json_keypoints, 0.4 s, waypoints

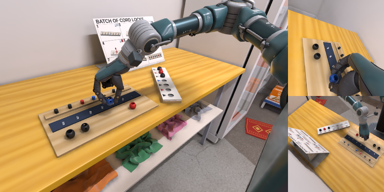R 508 15 81, 0 1 -100, 73 69 1, 19, tips 15 29 124, 24 63 126, 6 63 125, -10 41 58, -22 41 53. Base. Camera 138 249 367, 57 -62 -53, -71 -70 4
{"arm": {"points": [507.6, 14.5, 201.1, 493.6, 1.8, 80.9, 522.2, 28.9, 81.2], "thumb": [15.1, 28.6, 124.3], "index": [23.9, 62.5, 125.6], "middle": [6.3, 63.4, 125.4], "ring": [-9.8, 40.9, 58.4], "little": [-21.6, 40.7, 52.6]}, "base": [0.0, 0.0, 0.000]}

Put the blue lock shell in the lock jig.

{"arm": {"points": [513.4, -35.7, 202.6, 502.4, -40.6, 82.6, 524.4, -29.7, 82.6], "thumb": [15.2, 34.4, 122.7], "index": [22.8, 59.8, 124.2], "middle": [6.1, 60.0, 124.3], "ring": [-9.8, 41.8, 57.5], "little": [-21.5, 41.1, 52.1]}, "base": [0.2, 0.0, 0.000]}
